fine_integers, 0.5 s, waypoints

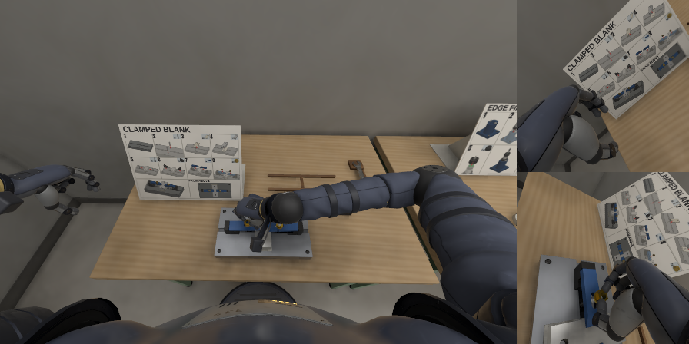R 352 30 100, -1 2 -100, 55 83 1, 5, tips 17 32 106, 18 60 108, 7 44 65, -10 42 57, -22 41 52. L 351 429 272, 0 0 -100, -98 18 0, 49, tips 15 -15 124, 24 -78 125, 6 -79 125, -10 -40 66, -21 -39 60. Base. Camera 124 -1 680, 59 -1 -80, -1 -100 0
35174,2979,10036,-9013,-29938,-289,482,1710,3228,10639,1813,5999,10850,658,4421,6461,-1042,4234,5713,-2185,4148,5199,35091,42945,27246,20159,-24086,62,4884,1492,-1455,12440,2350,-7816,12542,642,-7861,12509,-970,-4042,6613,-2138,-3882,5950,0,0,0

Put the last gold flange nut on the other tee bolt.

35219,3039,9510,-9004,-29935,-310,0,1687,3497,10460,1858,5464,10584,656,4444,6526,-1060,4259,5707,-2147,4147,5186,35095,42945,27240,20119,-24102,61,4907,1497,-1463,12441,2343,-7814,12533,637,-7841,12504,-974,-4056,6559,-2116,-3863,5968,-1,0,-1
